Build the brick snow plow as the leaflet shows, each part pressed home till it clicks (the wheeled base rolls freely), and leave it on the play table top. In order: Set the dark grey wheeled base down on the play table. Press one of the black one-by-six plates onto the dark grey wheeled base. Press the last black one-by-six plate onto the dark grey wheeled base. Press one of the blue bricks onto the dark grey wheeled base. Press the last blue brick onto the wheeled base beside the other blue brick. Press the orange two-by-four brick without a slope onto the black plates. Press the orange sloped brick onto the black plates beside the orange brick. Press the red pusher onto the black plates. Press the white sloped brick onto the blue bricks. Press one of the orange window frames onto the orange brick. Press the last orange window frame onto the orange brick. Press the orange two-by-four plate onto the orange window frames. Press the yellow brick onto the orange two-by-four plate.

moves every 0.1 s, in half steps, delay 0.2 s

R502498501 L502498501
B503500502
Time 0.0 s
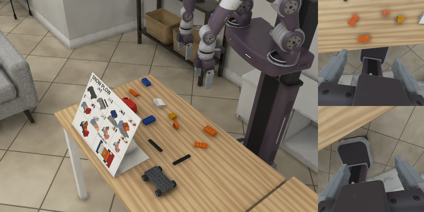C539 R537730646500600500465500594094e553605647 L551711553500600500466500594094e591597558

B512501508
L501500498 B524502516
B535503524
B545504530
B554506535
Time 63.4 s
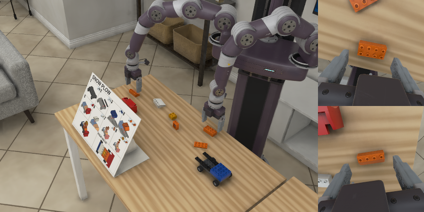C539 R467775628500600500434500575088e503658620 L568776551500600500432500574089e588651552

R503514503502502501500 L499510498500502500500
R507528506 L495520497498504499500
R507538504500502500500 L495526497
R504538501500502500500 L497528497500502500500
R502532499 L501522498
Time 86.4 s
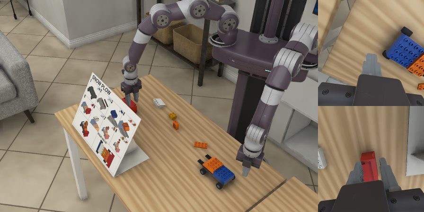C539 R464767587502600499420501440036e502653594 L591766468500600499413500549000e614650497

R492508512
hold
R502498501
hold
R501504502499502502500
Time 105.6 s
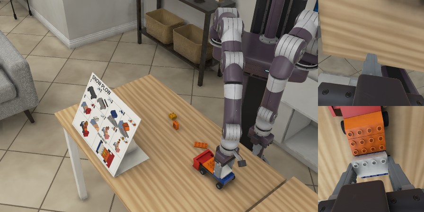C539 R570772475500600501578500562063e573669528 L609767497500600500437500578000e616640505

hold
R499498502
R499494502
hold
R501494504
hold
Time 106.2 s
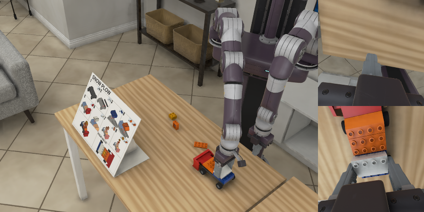C539 R570772475499600500578500562063e573669528 L609767497500600500437500578000e616640505

R500498506
R498502506
hold
R501500504
R502500507
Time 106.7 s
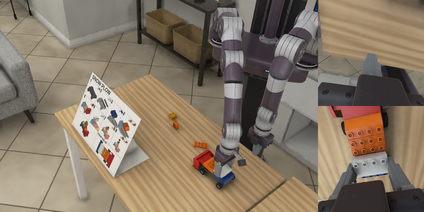C539 R570772476499600501578500562063e573668528 L609767497500600500437500578000e616640505

R502500507
R503500505
hold
hold
hold
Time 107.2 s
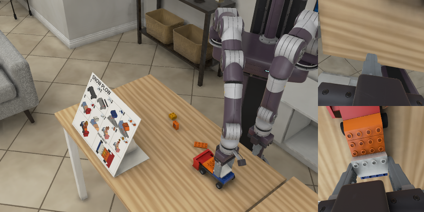C539 R570772476499600500578500562063e574668528 L609767497500600500437500578000e616640505

R502508507501500498500
R501518511502500499500
R500524515
R500530516504500499500
R502532515
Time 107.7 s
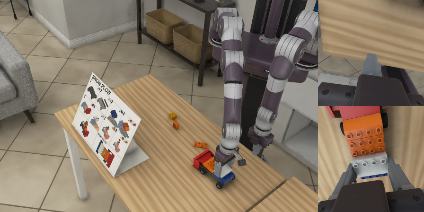C539 R570772476500600500578500562063e574669528 L609767497500600500437500578000e616640505

hold
R502508507501502498500
R503496503
R504492501
R502492501498500499500
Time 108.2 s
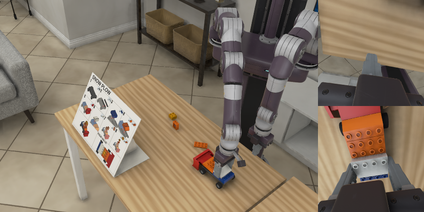C539 R570774477500600501578500563063e574669528 L609767497500600500437500578000e616640505

R499492502498500499500
R499496504500500500500
R499496502
hold
hold
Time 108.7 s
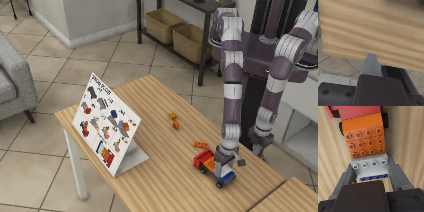C539 R571773477501600500578499562063e573668528 L609767497500600500437500578000e616640505

R501514511502500501500
R502528517504500501500
R500526516
hold
hold
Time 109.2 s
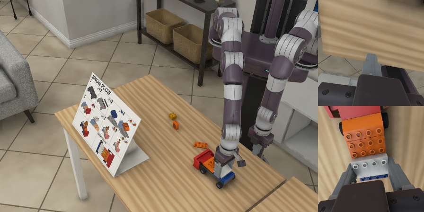C539 R571774477500600501578500562063e573670528 L609766497500600500437500578000e616640505

R502518509504500501500
hold
R501518511500500500500
R501518511499500498500
hold
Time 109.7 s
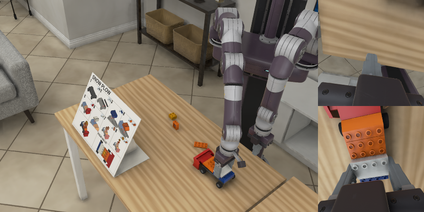C539 R571775477499600501578500562063e574671528 L609767497500600500437500578000e616640505

R499518510503500497500
R499516510
R501502502
R501490496499500502500
R501486496498500501500
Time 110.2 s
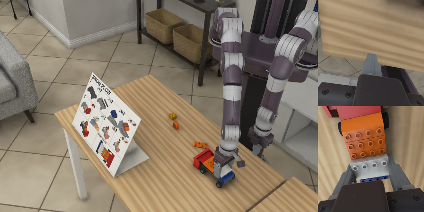C539 R571775477501600501578499562063e573671528 L609767497500600500437500578000e616640505

R501488498
hold
hold
hold
hold
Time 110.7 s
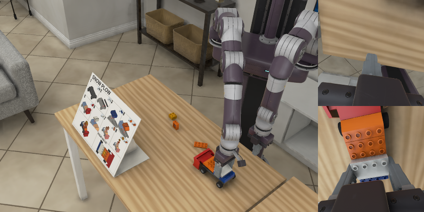C539 R571773476500600500578500562063e574669528 L609767497500600500437500578000e616640505

R499498502500500500514
R499496502500500500512
hold
hold
R501486504 L498498501500502500540
R499464504 L493498502500502500540
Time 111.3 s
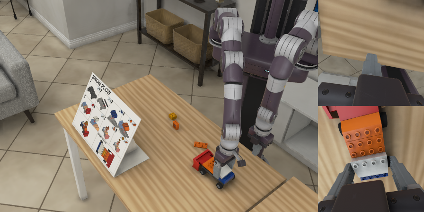C539 R571773476500600500578500562075e573669528 L609767497500600500437500578000e616640505

R483442516 L493496504500500500540
R454434541 L497496503499500502516
R427432565 L499498504
R411436577 L499498504500500500500
R403442582502500501481
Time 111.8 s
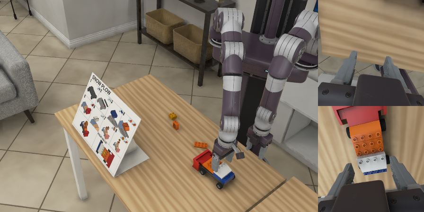C539 R565762482500600499578500562075e568651531 L608766497500600500438500578056e615640505

R403446584
R405450584
R407454585
R409458583
R421468576
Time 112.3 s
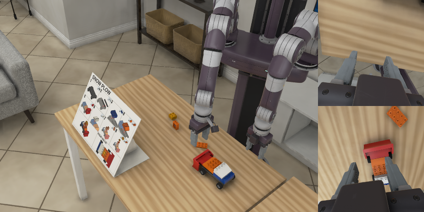C539 R540747502500600499578500562056e553632543 L608766497500600500438500578056e615640506

R438482562
R458500542
R475508524
R491506512 L502500501
hold
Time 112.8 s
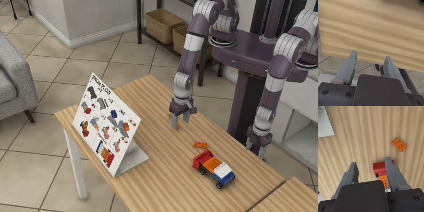C539 R524743518501600499578500562056e544628551 L608766497500600500438500578056e615640506

hold
hold
B501496499
B503484496
B506469492
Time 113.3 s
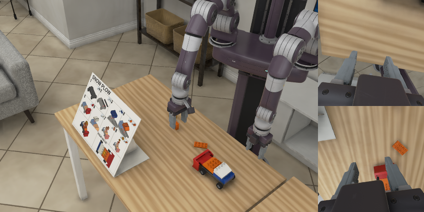C539 R523743519500600500578500562056e544628551 L608766497500600500438500578056e614640506

B508456489
R488502507 B510449488
B510448488
B508457489
B505470492
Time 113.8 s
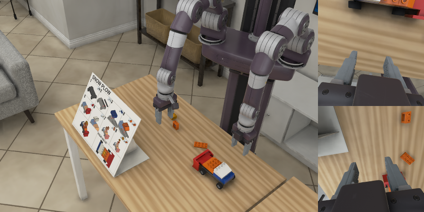C539 R501744529500600500580500560056e521628561 L585766505500600500441500580056e590640513

B503486496
hold
hold
hold
hold
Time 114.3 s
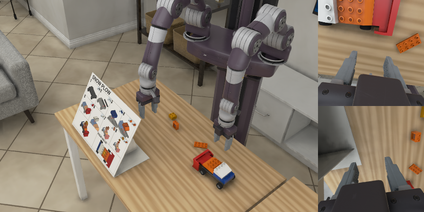C539 R491743534500600500581500558056e513628565 L574766509500600500442500581056e582640516

hold
hold
hold
hold
R490496520500494500500 L486498515
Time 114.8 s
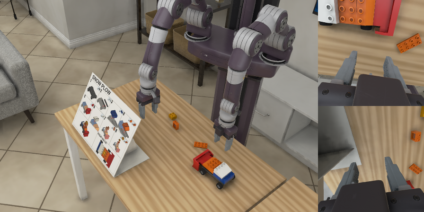C539 R490744534500600500581500558056e513628565 L574766509500600500442500582056e581640516

R473496545500488500500 L466498532
R451494574500480500500 L446498554
R435496594500470500500 L429500570
R426500606500462500500e468496533 L416498581e446506577
R422506612499456502500e446504562 L411498584e450506584
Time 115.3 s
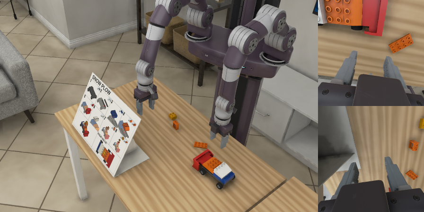C539 R483743545500600500575500567056e507626573 L566766516500600500442500581056e573640525

R421516609499452502500 L409498585
R418524604502450501500 L410500590
R414532597504448501500 L412500590501498502500
R411534592501448502500 L416502587
R412542590501450502500 L423508577
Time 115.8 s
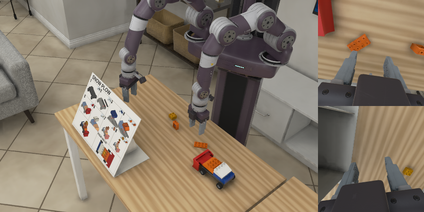C539 R462747572501600499541501591056e492630590 L543767539501600499442501581056e561643547

R409548592501452502500 L434512567
R410552590501454502500 L454518548
R413554584501458502500 L472520528
R421554576501466504500 L488514513
R433550565501476504500
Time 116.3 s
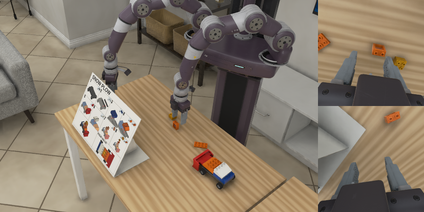C539 R439759596501600499499501600056e478648605 L526770555500600500441501581056e555650559

R455542544501486502500
R474534526
R489518511
R497506503
hold
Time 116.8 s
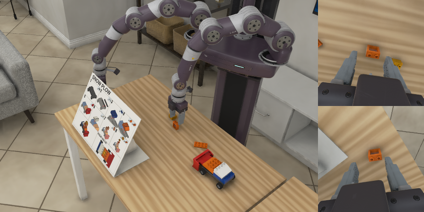C539 R426771608501600499484501599056e474663611 L525771556500600500441500581056e555651559

hold
hold
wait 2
R504496499
hold
hold
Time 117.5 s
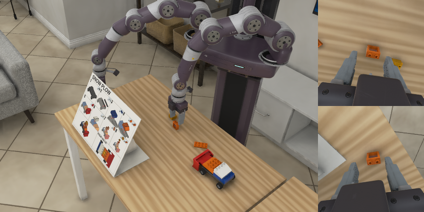C539 R426772608500600500484500599056e474664611 L525771556500600500441500581056e555651559

hold
R504508507501502502500 L500510506500504500500
R507520512501504502500 L499524510500506500500
R508532510500504500500 L499534510
R503536503 L499536504500502500500
R504532501 L501530502
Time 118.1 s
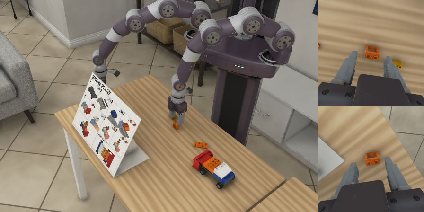C539 R426775609500600500485500599056e475667612 L524775558500600500443500582056e555656560

R504520501 L502518501
R502506501 L502508501
hold
hold
R504498501500500500463 L504498501500502500463
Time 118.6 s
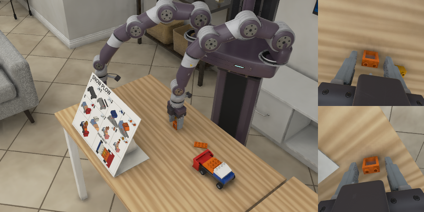C539 R426781610500600500486500599056e475673612 L524781558500600500444500583056e554660560

hold
hold
hold
hold
hold
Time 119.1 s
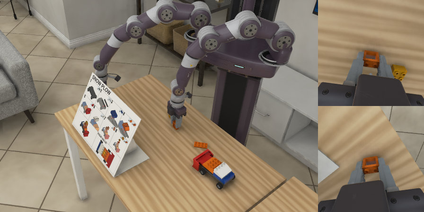C539 R427781610500600500486500599031e475673612 L524781558500600500445500583031e554660560

L508480488499498502500
L514464471
L527454439500498500500
L542456412
L552458392499496498500
L558464385499496498500
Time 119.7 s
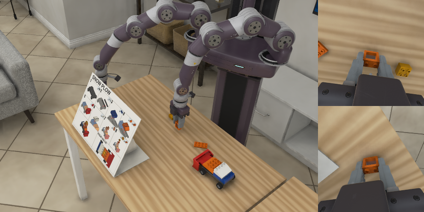C539 R427781610500600500486500599031e475673612 L528774549499600500444499583031e556654555

L559466381498496499500
L559468381498496499500
L559470381499494498500
L559472379
L560472375498496499500
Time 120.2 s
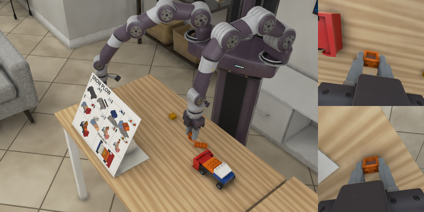C539 R427781610500600500486500599031e475673612 L543764516499600501440499580031e567642529

L560474377498496499500
L554480390498496499500
L548490405
L535502433
L524512459
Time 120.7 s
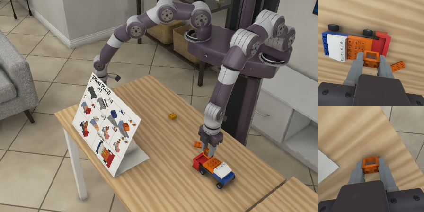C539 R427781610500600500486500599031e475673612 L557759487499600500438499579031e580641512

L512510480
hold
L502498499
hold
hold
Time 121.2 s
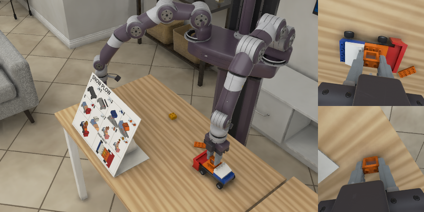C539 R427781610500600500486500599031e475673612 L560761481500600500438500579031e583643509

hold
L500504500500496500500
L499508498500492500500
L501512498
L502514499500498500500
L504512499
L504508499
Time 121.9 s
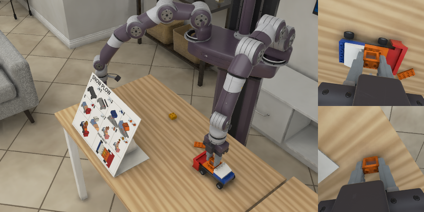C539 R427781610500600500486500599031e475673612 L559763481500600500435500576031e582645508

L504506499
L504506499
L504504501
L505500503
L507500506
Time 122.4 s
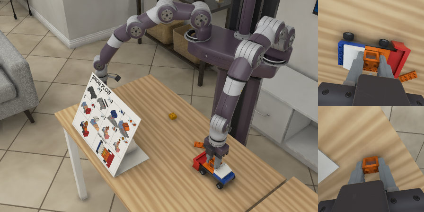C539 R427781610500600500486500599031e475673612 L560766480500600500435500576031e582648508

hold
hold
hold
hold
L503504503
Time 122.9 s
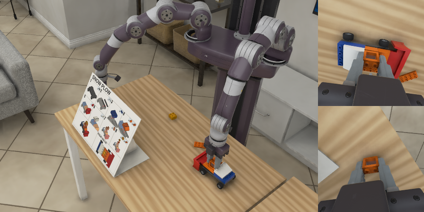C539 R427781610500600500486500599031e475673612 L560766481500600500435500576031e582648508

L505506503502500499500
L505508503
L505510503
L507508504
hold
L505504503
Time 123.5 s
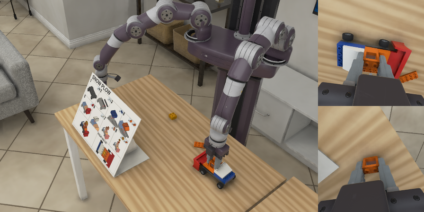C539 R427781610500600500486500599031e475673612 L560766481500600500435500576031e582649507

L505502503
hold
L505500503
R502496501
L503500503500500500500
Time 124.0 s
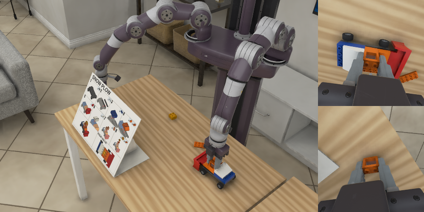C539 R427781610500600500486500599031e475673612 L560766480500600500435500576031e582649507

hold
hold
hold
L504500501500500500514
L504500501500500500512
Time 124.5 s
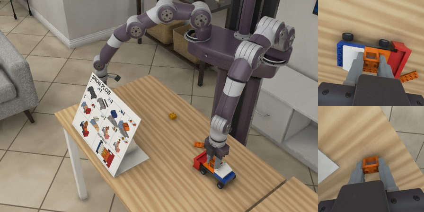C539 R427781610500600500486500599031e475673612 L560766481500600500435500576031e582648508

hold
hold
R504496499 L500496500
R513482491 L500480500
R527468478499498502500 L507462498
R556464455500496500500 L532456488
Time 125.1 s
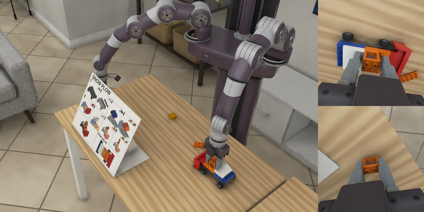C539 R427781609500600500486500599031e475671612 L560766481500600500435500576043e582647508

R584470434501492498500 L564466476
R600476419501490498500 L592484465
R608482413501490498500 L606500460
R611484412499488498500 L608510461
R609484411498488499500 L604514460501500498513
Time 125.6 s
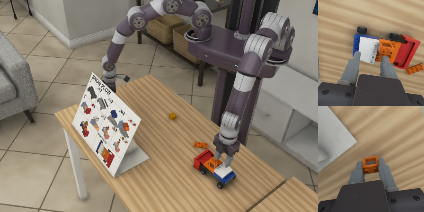C539 R445773594499600501480499598031e481654599 L574759475500600500435500576043e594640503

R606482413498488499500 L592518467
R606482413499486498500e558472431 L577522475e531514484
R604482414499486498500 L554526484e532522482
R602482414499486498500 L532526490e517524490
R602484414499486498500 L515516498
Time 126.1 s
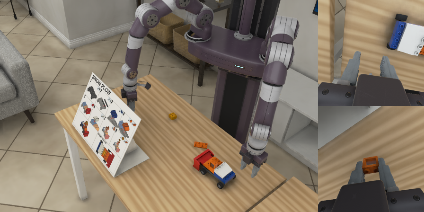C539 R469770573499600501471499596031e491647584 L596763467500600501435499576043e606643496

R602488414499484498500
R604488414499484498500
R607486411499486498500
R607484409499486498500
R607484411499486498500
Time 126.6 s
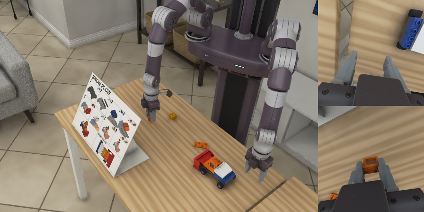C539 R498766548499600501457499590031e514641563 L600767466500600501435500576056e608646495

R606486413499486498500 L500498500
R607488417499486498500
R608488415499486498500
R605488410499486498500
R605486410499488498500
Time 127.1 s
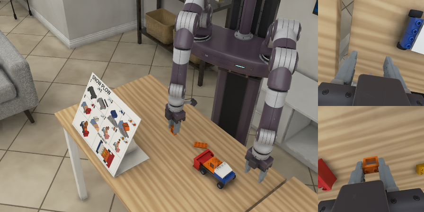C539 R525762525499600501446499584031e535641551 L600767466500600501435500576056e608646495

R604484412499488498500
R606486413499490498500
R604490414499490498500
R594496420
R583504431498496499500
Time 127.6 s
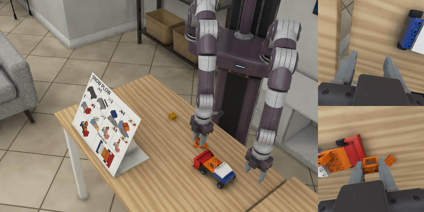C539 R552759502499600501438499579031e553648544 L600767465500600501435500576056e608646495

R561514450
R539518469
R518512486
hold
hold
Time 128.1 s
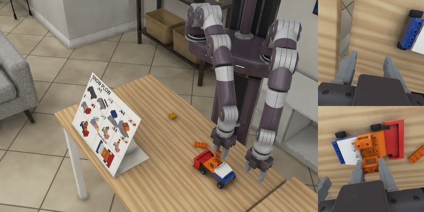C539 R569762488499600501436499577031e561660541 L600767465500600501435500576056e608646495

R499498502
hold
hold
R497498503 L499496504
L497496503
R497498503
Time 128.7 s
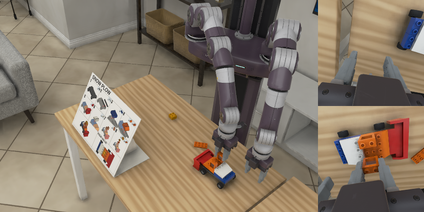C539 R569762488499600500436499577031e561660541 L600767466500600501435500576056e608646495

hold
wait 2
R502500507501498498500
R506502510 L499498504
R506506510
R503510505
